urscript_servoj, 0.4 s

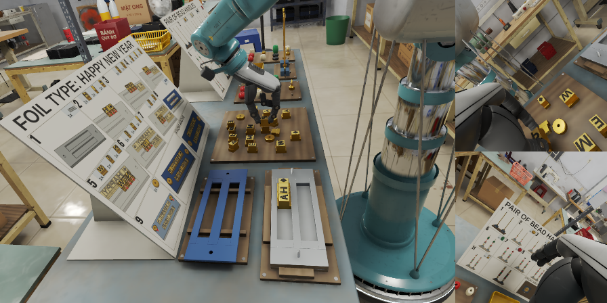R joints 42 8 -35 118 8 -114 38, 464 -89 320, 0 0 -100, 100 0 0, 96, tips 15 -12 123, 21 106 124, 4 106 125. L joints 56 32 -86 65 96 -88 -135, 360 237 48, -1 0 -100, 97 26 -1, 6, tips 16 -30 125, 16 -59 126, 7 -45 65. Torso joints 426. Base. Camera 170 822 379, 38 -73 -56, -92 -38 -13
servoj([0.7245, 0.1378, -0.6081, 2.0553, 0.1417, -1.9953, 0.6680]) # right
rq_move(0) # right
set_thumb([0.015, -0.012, 0.123]) # right
set_index([0.021, 0.106, 0.124]) # right
set_middle([0.004, 0.106, 0.125]) # right
servoj([0.9826, 0.5646, -1.5031, 1.1429, 1.6726, -1.5423, -2.3557]) # left
rq_move(238) # left
set_thumb([0.016, -0.030, 0.125]) # left
set_index([0.016, -0.059, 0.126]) # left
set_middle([0.007, -0.045, 0.065]) # left
set_torso([0.426])
set_base([0.000, 0.000, 0.0000])

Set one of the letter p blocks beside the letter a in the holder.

servoj([0.7233, 0.1382, -0.6085, 2.0542, 0.1414, -1.9933, 0.6680]) # right
servoj([0.9693, 0.6478, -1.5136, 1.2263, 1.6789, -1.5194, -2.3513]) # left
rq_move(255) # left
set_thumb([0.017, -0.038, 0.123]) # left
set_index([0.017, -0.052, 0.123]) # left
set_base([0.000, 0.000, 0.0002])
